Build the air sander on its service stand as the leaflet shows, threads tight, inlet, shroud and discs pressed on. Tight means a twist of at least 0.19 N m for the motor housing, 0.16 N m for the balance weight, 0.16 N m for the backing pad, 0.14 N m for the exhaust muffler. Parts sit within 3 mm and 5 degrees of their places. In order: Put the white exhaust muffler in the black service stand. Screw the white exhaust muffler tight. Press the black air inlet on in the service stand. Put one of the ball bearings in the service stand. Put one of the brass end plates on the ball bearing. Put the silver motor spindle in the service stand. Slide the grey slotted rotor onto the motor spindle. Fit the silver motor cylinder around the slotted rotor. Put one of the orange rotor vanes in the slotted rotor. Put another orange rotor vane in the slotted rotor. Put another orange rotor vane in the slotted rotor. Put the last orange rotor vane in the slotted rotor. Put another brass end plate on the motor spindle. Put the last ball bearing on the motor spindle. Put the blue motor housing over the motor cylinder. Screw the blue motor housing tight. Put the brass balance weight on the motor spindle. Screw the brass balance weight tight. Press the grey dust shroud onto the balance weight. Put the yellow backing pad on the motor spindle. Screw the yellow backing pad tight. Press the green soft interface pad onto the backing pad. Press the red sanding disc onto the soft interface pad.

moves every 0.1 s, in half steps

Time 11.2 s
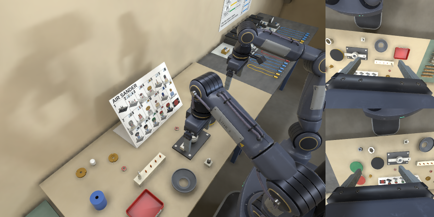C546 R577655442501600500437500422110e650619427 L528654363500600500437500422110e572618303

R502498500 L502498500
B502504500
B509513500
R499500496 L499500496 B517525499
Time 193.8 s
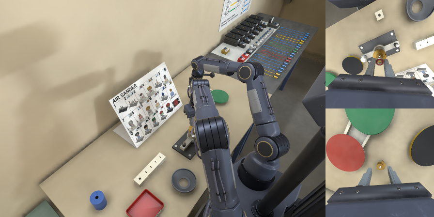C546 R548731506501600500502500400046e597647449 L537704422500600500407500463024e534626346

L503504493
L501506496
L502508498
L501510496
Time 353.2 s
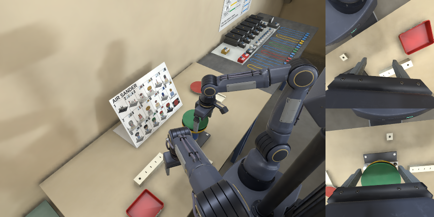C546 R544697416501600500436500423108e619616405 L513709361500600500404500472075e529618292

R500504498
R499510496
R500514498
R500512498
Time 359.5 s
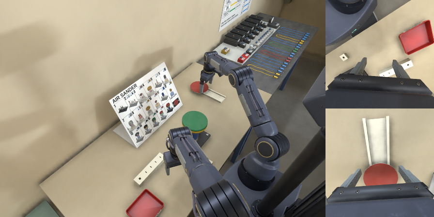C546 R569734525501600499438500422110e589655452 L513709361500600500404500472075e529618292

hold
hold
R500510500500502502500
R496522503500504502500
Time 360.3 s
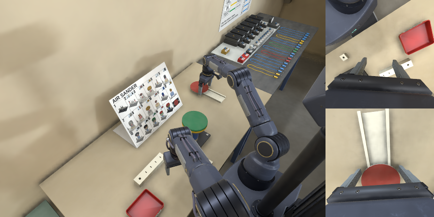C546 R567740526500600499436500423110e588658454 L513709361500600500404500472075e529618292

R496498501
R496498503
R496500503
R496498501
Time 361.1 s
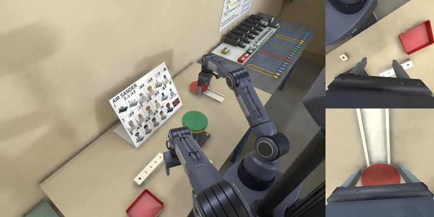C546 R566740527500600500436500423110e588660454 L513709361500600500404500472075e529618292

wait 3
R502498498500500500492
hold
hold
R500498498
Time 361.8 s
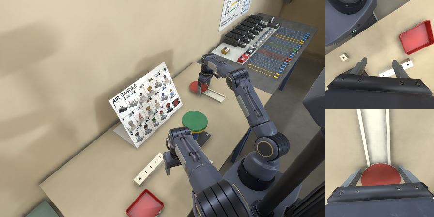C546 R566740528500600499436500423109e588661455 L513709361500600500404500472075e529618292

hold
hold
R502498498502500500491
hold
R502498498500500500500
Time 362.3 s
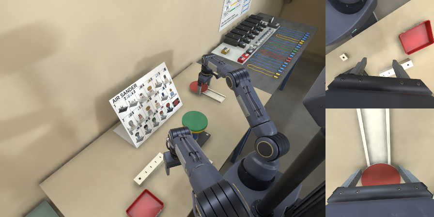C546 R566740528500600500436500423108e588660454 L513709361500600500404500472075e529618292

hold
hold
R502472498
R501444494
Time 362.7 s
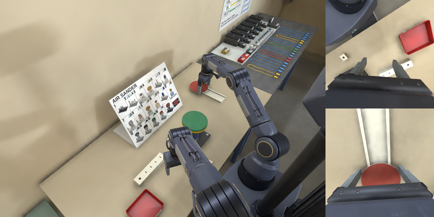C546 R566738528500600499436500423108e588660454 L513709362500600500404500472075e529618292

R499424484
R495420468
R490430441
R486444415
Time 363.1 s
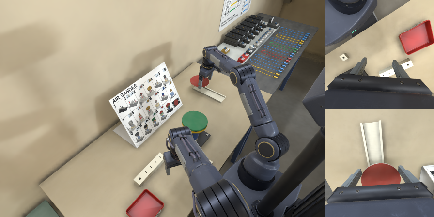C546 R565722521500600500436500423108e589648447 L513709362500600500404500472075e529618292

R482454406
R478456404
R479458406
R482458406
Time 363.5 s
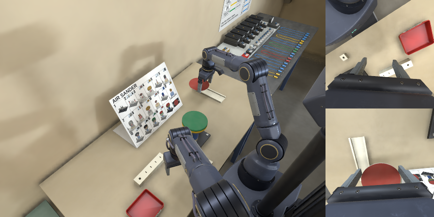C546 R560713501500600500436500423108e593632433 L513709361500600500404500472075e529618292

R481456400e525450434
R481454398e529456435
R481454400
R483454399
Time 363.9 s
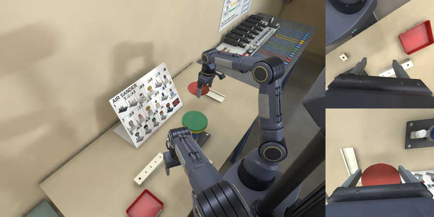C546 R557705483500600500436500423108e600622418 L513709361500600500404500472075e529618292

R482458402
R479456400
R482456402
R484458405
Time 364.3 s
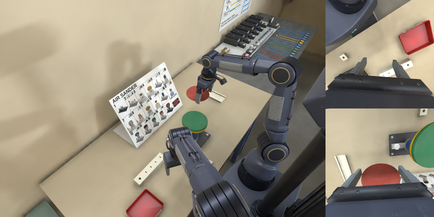C546 R552695459500600500436500423108e610617410 L513709361500600500404500472075e529618292

R484456403498502500500
R484456401
R484456401
R481458400
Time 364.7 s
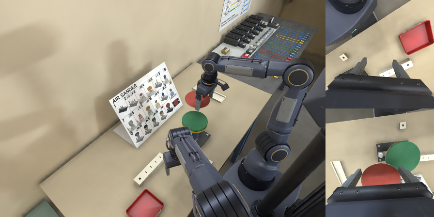C546 R548685438500600500435500424108e619616406 L513709361500600500404500472075e529618292

R480460402
R482464406
R489492427
R494524450
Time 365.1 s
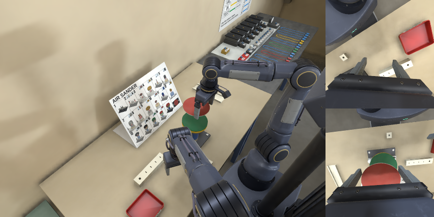C546 R544680419500600500435500424108e621616404 L513709361500600500404500472075e529618292

R499544476
R502550491500500500500
R504548499
R502542502
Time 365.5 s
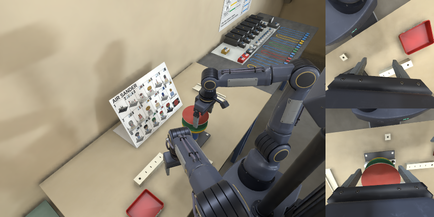C546 R543689416501600500435500424108e619616403 L513709361500600500404500472075e529618292

R502532500
R502522498
R502510498
hold
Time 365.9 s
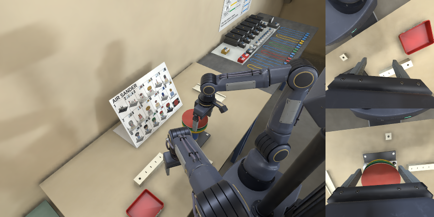C546 R543695416501600500435500424108e618615403 L513709361500600500404500472075e529618292

hold
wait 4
R504504499
R504510499
R504512499
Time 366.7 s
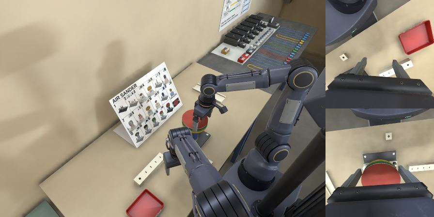C546 R544697416500600500435500424108e618615403 L513709361500600500404500472075e529618292

R504510497
R502510498
R500508500
R500508500
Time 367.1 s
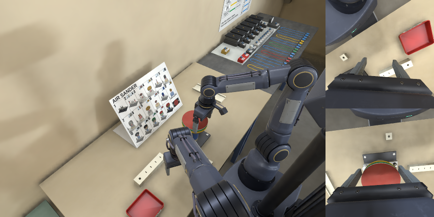C546 R544698416500600500435500424108e618615403 L513709361500600500404500472075e529618292

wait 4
R500504500
R498502502500500500514
hold
R500502500
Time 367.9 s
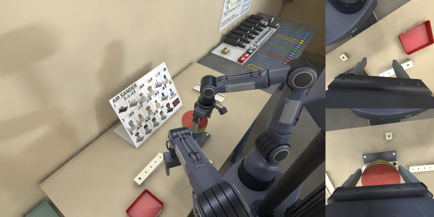C546 R544698416501600500435500424108e617615403 L513709361500600500404500472075e529618292

R504502499
R507502496
R511498492
R512494489
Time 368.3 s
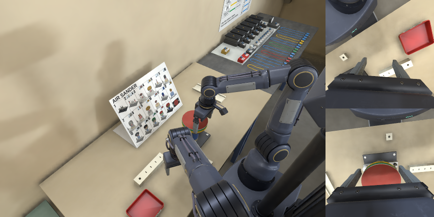C546 R544698416500600500435500424110e619616404 L513709361500600500404500472075e529618292

R510474490
R510452498
R526444517
R545448538
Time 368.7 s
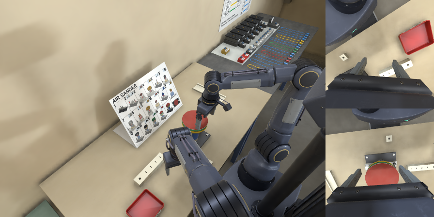C546 R548690416500600500435500424110e624616404 L513709361500600500404500472075e529618292

R565460556
R577472564
R579482565
R577486566
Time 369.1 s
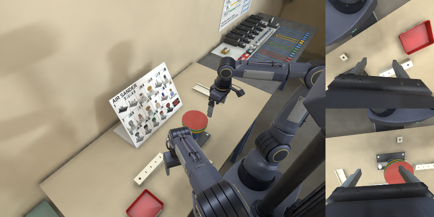C546 R562683429500600500435500424110e638619407 L513709361500600500404500472075e529618292

R575486568
R571484565e544516507
R564484560
R556486552
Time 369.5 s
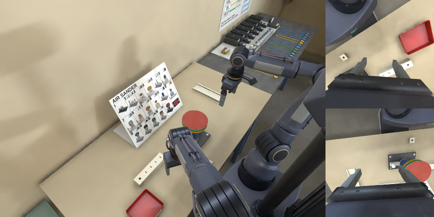C546 R577680443500600499435499424110e648623408 L513709361500600500404500472075e529618292

R540490537
R525492521
hold
R502498502
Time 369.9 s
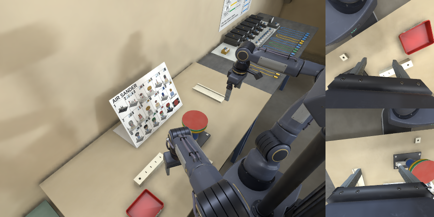C546 R583679449500600500435500424110e650624408 L513709361500600500404500472075e529618292

hold
hold
hold
hold
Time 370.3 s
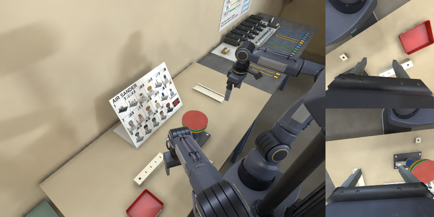C546 R583679449500600500435500424110e650624408 L513709361500600500404500472075e529618292

hold
hold
hold
hold
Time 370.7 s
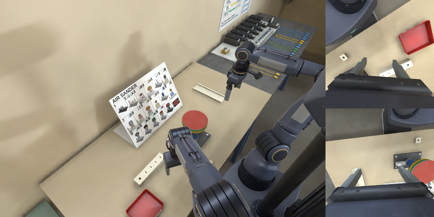C546 R583679449500600500435500424110e650624408 L513709361500600500404500472075e529618292

done
